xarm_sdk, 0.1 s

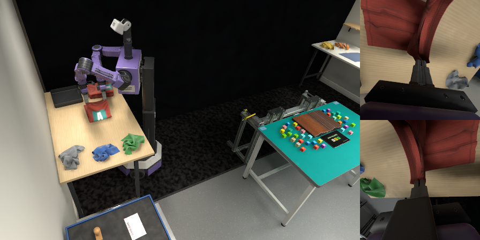R 260 102 970, -9 22 -97, 35 -91 -24, 3. L 395 162 971, -11 21 -97, -45 86 24, 2. Base. Camera -214 1806 2219, -9 -75 -65, -100 4 8
right.set_servo_cartesian([259.9, 102.0, 970.5, -166.4, 0.6, 21.0])
right.set_gripper_position(25)
left.set_servo_cartesian([394.7, 161.8, 971.0, 166.1, 0.3, -152.3])
left.set_gripper_position(18)
base.move(0.0, 0.0, 0.0)

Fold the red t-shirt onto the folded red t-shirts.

right.set_servo_cartesian([270.0, 78.5, 949.3, -164.1, 0.9, 19.5])
right.set_gripper_position(12)
left.set_servo_cartesian([404.8, 139.4, 948.8, 164.1, 0.8, -150.8])
left.set_gripper_position(0)
